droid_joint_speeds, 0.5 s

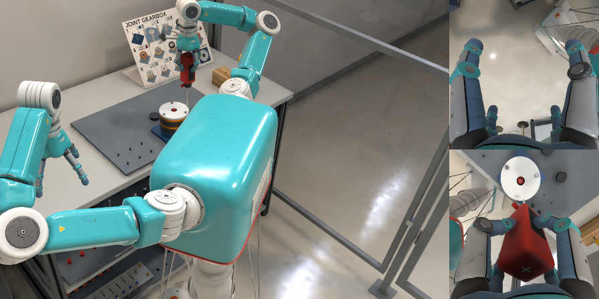R joints 80 111 -45 125 -54 105 -20, 271 -406 1158, 0 0 -100, -47 -88 0, 35, tips 0 -23 122, 25 0 123, 0 25 123, -23 0 122. L joints 96 76 -46 116 -54 114 -16, 323 270 1202, 0 0 -100, 0 -100 0, 126, tips 0 73 123, 73 0 123, 0 -73 123, -73 0 123. Torso joints 435. Base. Camera -266 888 1947, 21 -74 -64, -94 -33 6

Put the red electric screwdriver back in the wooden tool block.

[-0.22, 0.37, -0.28, -0.53, -0.23, -0.06, -1.02, 0.84, 0.000, 0.000, 0.000, 0.000, 0.000, 0.000, 0.000, 0.000, 0.000, 0.000, 0.000, 0.000, 0.00, 0.00, 0.00, 0.00, 0.00, 0.00, 0.00, 0.00, 0.000, 0.000, 0.000, 0.000, 0.000, 0.000, 0.000, 0.000, 0.000, 0.000, 0.000, 0.000, 0.000, 0.000, 0.000, 0.000]
